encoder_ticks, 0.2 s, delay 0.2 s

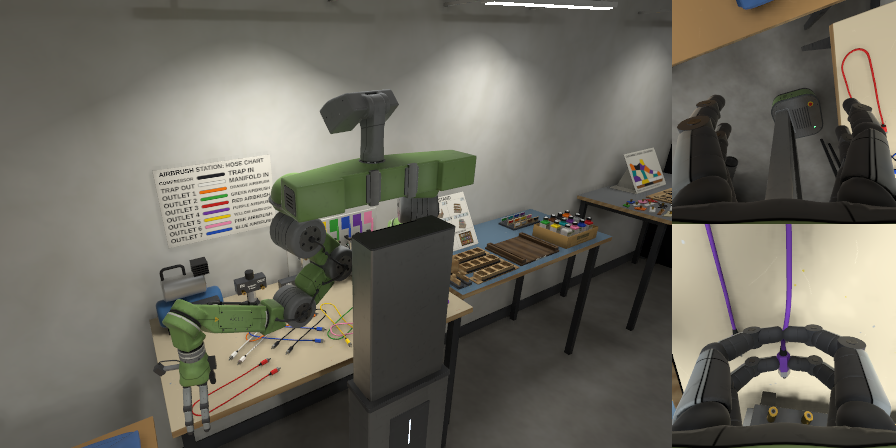R joints 31 -8 62 38 144 112 8, 460 -420 46, 0 0 -100, -26 97 0, 0, tips 18 -7 130, 18 6 130, -18 11 129, -18 -13 130. L joints 102 -43 89 70 67 -156 126, 13 511 194, 0 0 -100, 95 -31 0, 126, tips 18 74 147, 18 -74 147, -18 -74 147, -18 74 147. Torso joints 834. Base. Camera -811 554 982, 82 -43 -39, -48 -88 -3
2395,1951,2756,2485,3682,3325,2137,0,18,-7,130,18,6,130,-18,11,129,-18,-13,130,3214,1558,3057,2847,2809,277,3486,126,18,74,147,18,-74,147,-18,-74,147,-18,74,147,834,0,0,2048

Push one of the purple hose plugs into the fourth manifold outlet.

2271,1841,2834,2582,3625,3423,2289,0,18,9,117,18,-20,109,-18,-14,111,-18,13,111,3214,1557,3057,2847,2809,276,3486,126,18,74,147,18,-74,147,-18,-74,147,-18,74,147,834,0,0,2048
